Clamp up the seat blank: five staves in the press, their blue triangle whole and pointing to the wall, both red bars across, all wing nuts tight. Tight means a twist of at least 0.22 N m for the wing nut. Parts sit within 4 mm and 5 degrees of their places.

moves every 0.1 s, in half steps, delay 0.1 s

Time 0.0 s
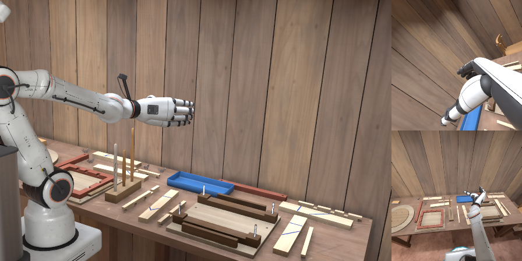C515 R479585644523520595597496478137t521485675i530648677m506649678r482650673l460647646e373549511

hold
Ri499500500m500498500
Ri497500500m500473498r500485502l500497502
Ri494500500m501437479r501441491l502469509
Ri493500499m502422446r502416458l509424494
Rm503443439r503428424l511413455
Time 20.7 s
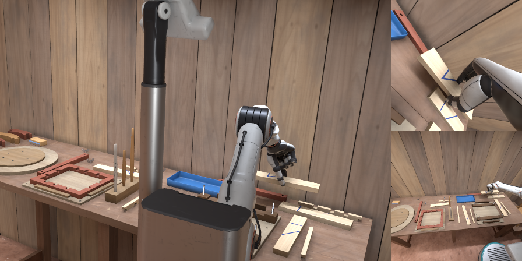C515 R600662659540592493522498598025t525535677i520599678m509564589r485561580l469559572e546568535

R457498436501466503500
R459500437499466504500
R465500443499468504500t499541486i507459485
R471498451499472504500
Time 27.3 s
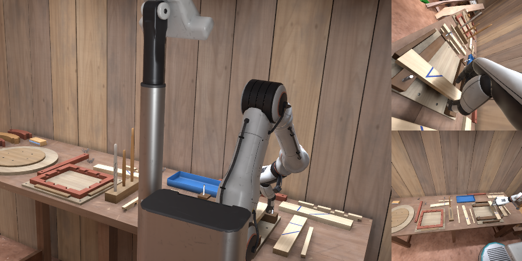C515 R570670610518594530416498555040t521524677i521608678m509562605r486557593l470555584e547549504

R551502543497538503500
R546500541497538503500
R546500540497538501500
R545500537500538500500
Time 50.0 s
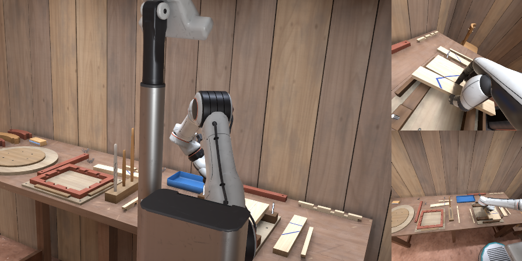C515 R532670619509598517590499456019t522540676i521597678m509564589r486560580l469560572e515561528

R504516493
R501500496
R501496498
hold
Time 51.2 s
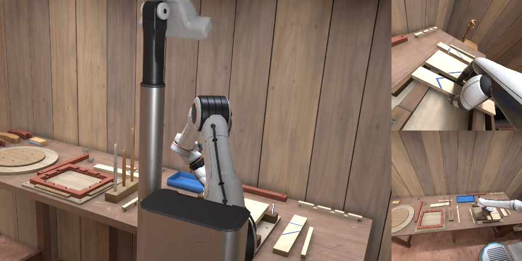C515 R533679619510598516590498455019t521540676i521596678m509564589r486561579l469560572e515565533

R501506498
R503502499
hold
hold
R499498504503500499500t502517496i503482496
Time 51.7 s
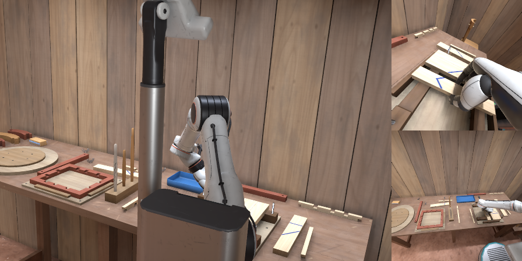C515 R533680619511598519589499455019t521540676i521596678m509564589r486561579l469560572e515565532

R494498505t500502500i500498500
Rt500499500i500501500
R499498504499498497500t500498500i500501500
R497494501495498490500i500501500
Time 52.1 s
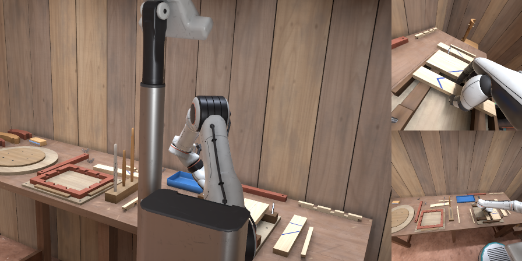C515 R533680620512597519589498455022t520538677i520599678m509564589r486561579l469560572e514565533

R493488502489500480500t500498500i500501500
R489486503486500472500t501491500i501507500m500499505r500499502l500499502
R491488503484500470500i501508500m500499508r500497509l501497507
R499490497489500476500i501505500m500499508r500499507l501498505
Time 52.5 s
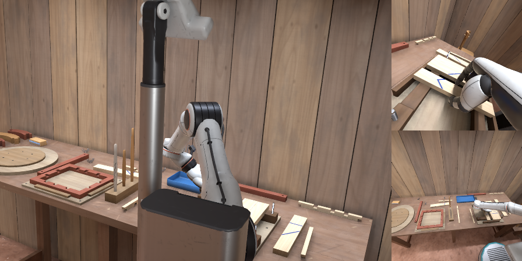C515 R532678621527596511588481457029t521533677i521603678m509563591r486560580l469559573e510571537

R511494491493500483500i500499500m500500509r500499504l501498508
R524496482497500491500m500499508r500500503l501499506
R534500479m500499507
R536500478m500500503r500500503
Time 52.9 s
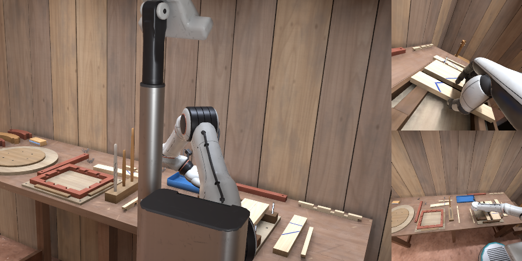C515 R535677619537593506585469458035t521528677i521605678m509562603r486558588l470556582e507575540

R534498479m500500502r500500503l500500502
R521498486t500502500
R508498494r499500503
Rr500499502
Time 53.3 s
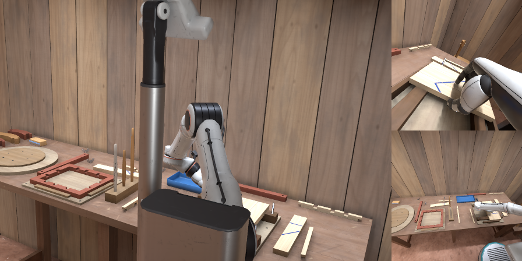C515 R541677616536593507585470458035t521527677i521605678m509562605r486558591l469556585e510572538

Rt500503500r500499502
Rt500501500i500501500
R498480499t500498500i500504500
R495456503t500497500
R503446499
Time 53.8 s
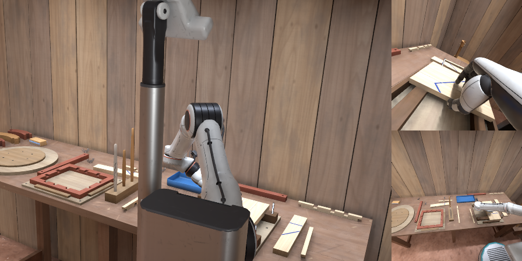C515 R541676616537593506585469458036t521527677i521606678m509562605r486557594l469556585e510571538

R519448491t500498500
R552466483504500501500
R581490475509500505500
R600506468514500509500
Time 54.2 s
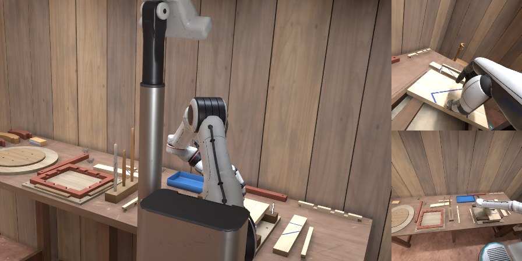C515 R548666614536593508586471457040t521524677i521609678m509562605r486557594l469556585e516563531

R607506466516498509500
R606506464518498510500
R602508463518500510500
R599510464518500510500
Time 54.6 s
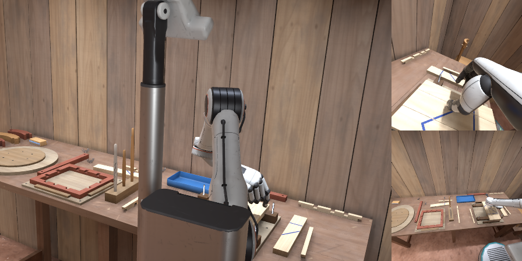C515 R570668608528594520588483456040t521524677i521609678m509562605r486557594l469556585e527555520

R601512466518498510500
R602520467516500509500
R597528470514500509500
R576536478511500505500
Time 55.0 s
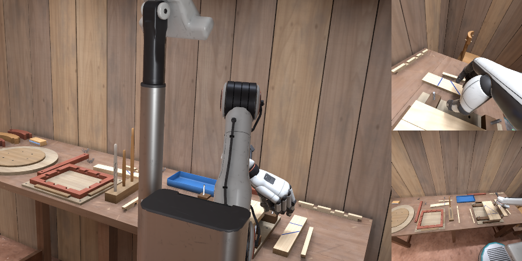C515 R592673603520593532589496455040t521524677i521609678m509562605r486557594l469556585e536551513

R547544483506500502500
R519534491
hold
R501500498
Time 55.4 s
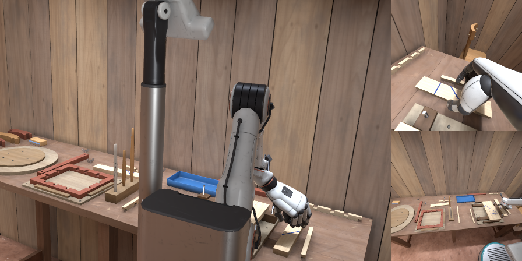C515 R601680600517592535590500456040t521524677i521609678m509562605r486557594l469556585e539553515

hold
hold
hold
R502516494
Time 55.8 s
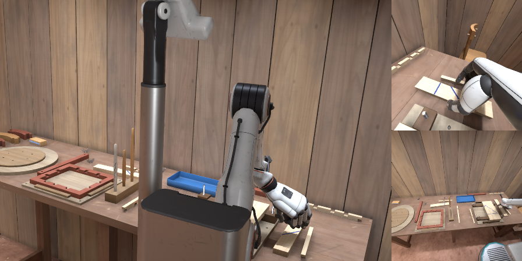C515 R601680600518592535590499455040t521524677i521609678m509562605r486557594l469556585e539553516

R503534490502502501500
R502540492
R501534496
R501528496
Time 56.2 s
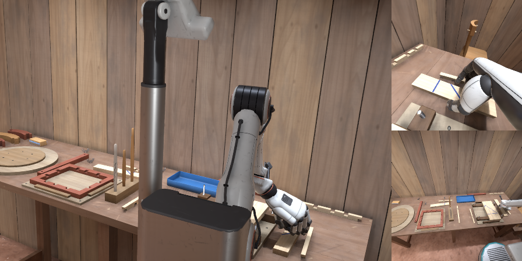C515 R601688599518592536589500455040t521524677i521609678m509562605r486557594l469556585e540555520

R501520496
R499508497
R499502497
hold
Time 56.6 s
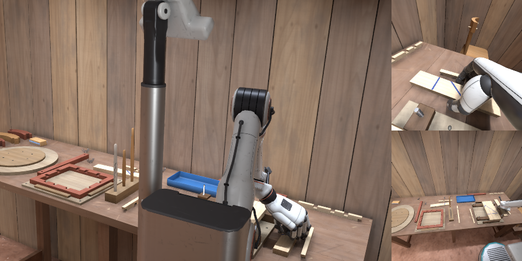C515 R601691599518592536589500455040t521524677i521609678m509562605r486557594l469556585e541557522

hold
hold
hold
R499500497
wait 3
Rt499506500i500495500
hold
Ri500495500
Rt500506500i500494500
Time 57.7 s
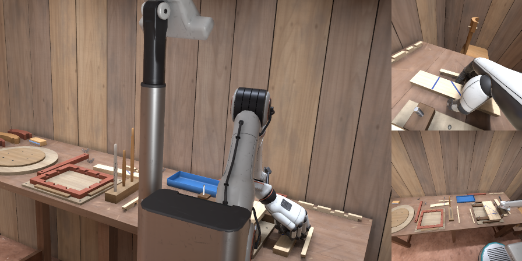C515 R601691599518592536589500455035t522528677i521605678m509562605r486557594l469556585e541556522

hold
Rt500501500i500494500
Rt500512498i501489498m500500498r500500499l501500498
Rt501524494i503477494m500499495r500500496l501500496
Rt502535490i504468490
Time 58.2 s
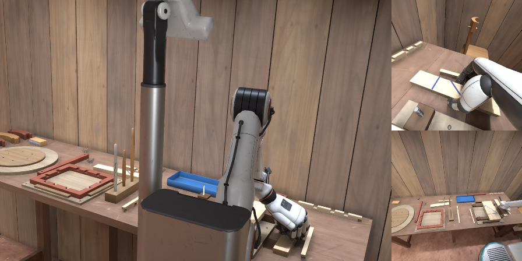C515 R601691599518592536589500455030t522530677i521601678m509562604r486557593l470556584e541556522

Ri504469491m500500495r500500496l501501496
Rt502535490i504468490m500500495r500500496l501501496
R501492498t502534491r500500496
R501480496m500500496r500501496l500501497
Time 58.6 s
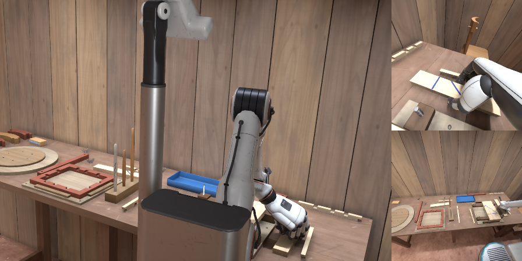C515 R601691599518592536589500455028t522531677i520600678m509561597r486557587l470557578e541556522

R501460498m500500496r500501496l500501497
R501440498
R499434497m500500496r499501496l500501497
R501438496
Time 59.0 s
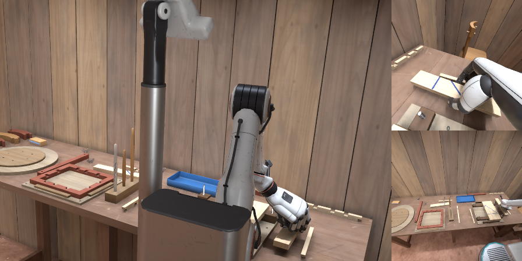C515 R601682599518592536589500455028t522531677i520600678m509561593r486558583l470558575e540553517

R501456496m500501497r499501497l500501497
R501480498m500502498r500502498
hold
hold
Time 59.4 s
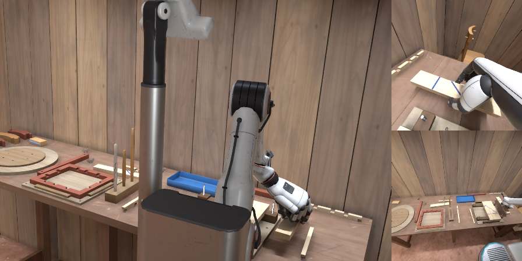C515 R601675599518592536589500455029t522531677i520600678m509563589r486559580l469559572e538550511

R501478498500488500500
R501460496500474500500
R501450496502468501500
R501448498502464501500
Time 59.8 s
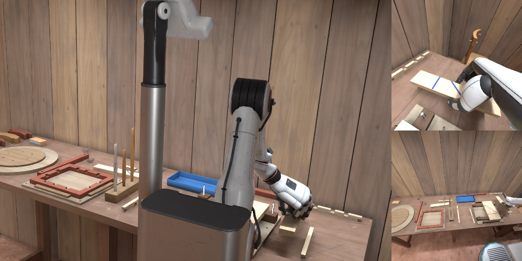C515 R601670599513592538594500466029t522531677i520600678m509563589r486560579l469559572e538548507

R500448500500464500500
R496450501500462500500
R491452501502462501500
R489454503502464501500
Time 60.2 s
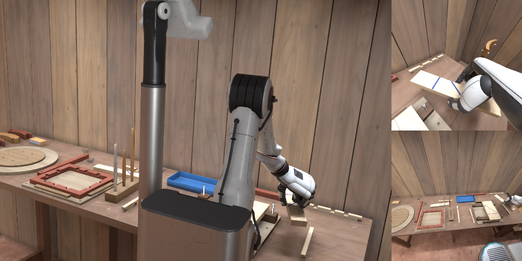C515 R600658600501592540600500498029t522531677i520600678m509563589r486560579l469559572e535543491

R484458503502464501500
R480466504502462501500
R475472505502464501500
R472474508502464501500
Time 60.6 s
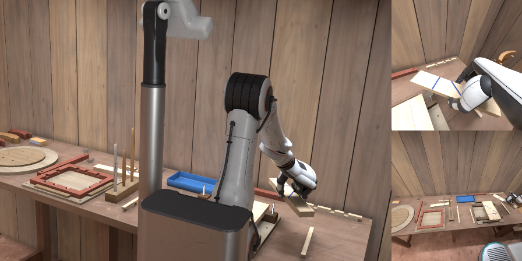C515 R596652601490591539597500523029t522531677i520600678m509563589r486560579l469559572e533542484

R475482507502470501500
R477488507502472501500
R479494508499474502500
R479496508499476502500t501534490m500501500r499502500
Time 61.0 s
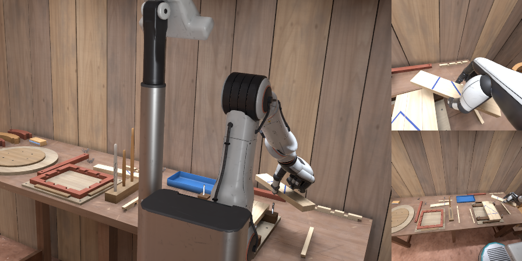C515 R589648603481591536588500547029t522531677i520600678m509563589r486560579l469559572e532542480

R479498508501478503500
R479498506502480501500
R479500506502478501500
R477502507501476503500
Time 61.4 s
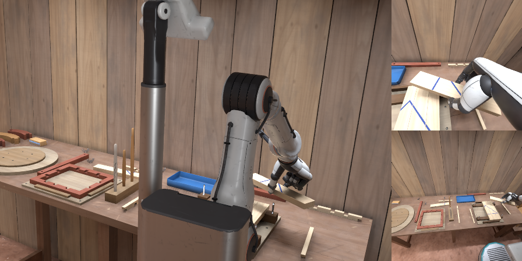C515 R585648605476591533581500559029t520532677i520600678m509564589r485561580l469559572e532542481

R476502509501476503500
R474502509501474503500
R470506509501470503500
R467508513501466503500
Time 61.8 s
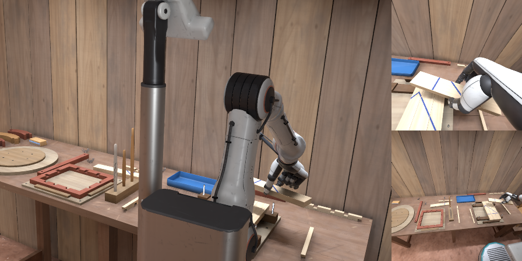C515 R580649606470591528568500574029t520532676i520600678m509564589r485561580l469559572e534542483

R464508514501462504500
R466506515501462504500
R464508514501462503500
R464508514501462503500
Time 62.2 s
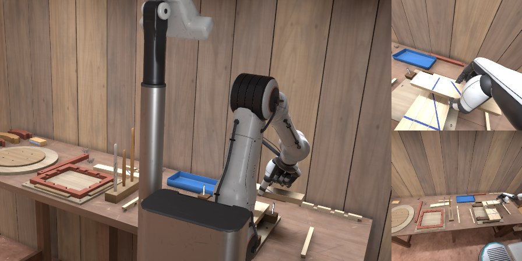C515 R571652609463591517541500591029t520532676i520600678m509564589r485561580l469559572e539543490

R464510514501462504500
R465510512501462504500
R465510512501464504500
R465508512501462504500
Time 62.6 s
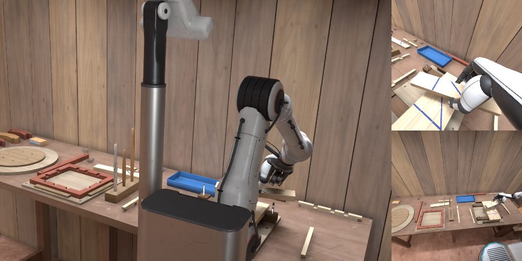C515 R565654612459591507517500599029t520532676i520600678m509564589r485561580l469559572e542545496

R462510513499462504500
R462510513499464504500t504534491
R460512513499464502500
R461512511499462502500
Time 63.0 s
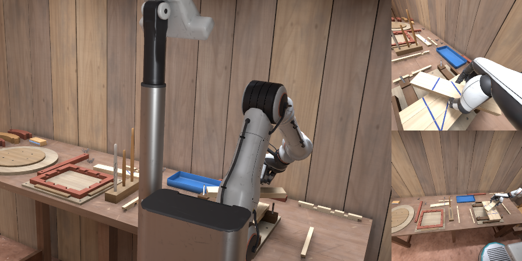C515 R557657614459591495489501599029t520531677i520600678m509564589r485561580l469559572e547549505

R459514510499462504500
R460514513501464504500
R460512515501464503500
R460510515499464502500
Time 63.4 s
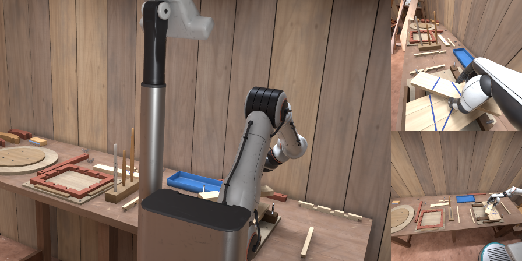C515 R548660617461591483461501592029t520531677i520600678m509564589r485561580l469559572e550555516

R458510514499464502500
R460510513499464502500
R458510514499462502500
R458512514499464502500
